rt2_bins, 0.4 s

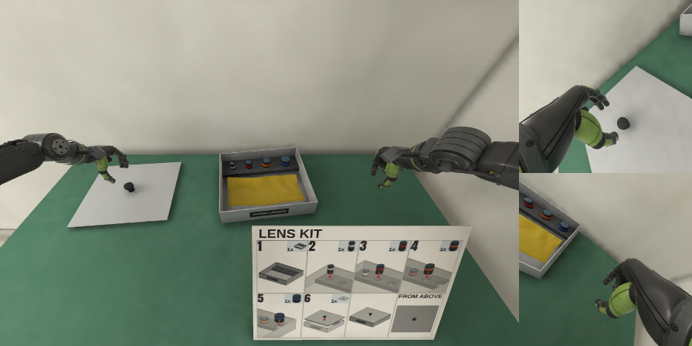R 476 -347 188, 0 0 -100, 100 0 0, 19, tips 15 23 124, 15 71 125, 6 44 74, -10 40 66, -21 40 59. L 598 466 110, 0 0 -100, -99 11 0, 54, tips 15 -12 124, 24 -82 125, 7 -82 125, -10 -40 66, -21 -39 59. Base. Camera 103 -2 621, 68 -2 -73, -3 -100 0

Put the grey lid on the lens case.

0 128 128 128 128 128 128 205 128 128 128 128 128 128 128 128 128 128 128 128 128 128 128 127 127 98 128 128 128 125 128 125 128 128 129 128 128 131 128 128 128 128 128 129 129 128 128 128
